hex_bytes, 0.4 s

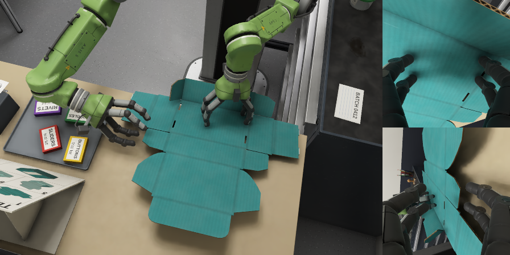R -127 766 396, 86 42 -29, -47 86 -17, 60, tips 19 -38 146, 18 38 146, -18 37 146, -18 -38 146. L 117 819 466, -6 96 -28, 99 10 11, 99, tips 19 58 147, 18 -58 146, -18 -58 146, -18 58 147. Base. Camera 841, 2 88 47, 100 -2 0

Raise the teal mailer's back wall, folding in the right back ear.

7DF7E4A2182B85885686C80080080080080080080080080080080080080080080080080080030E800800800800800800800800800800800800800800800
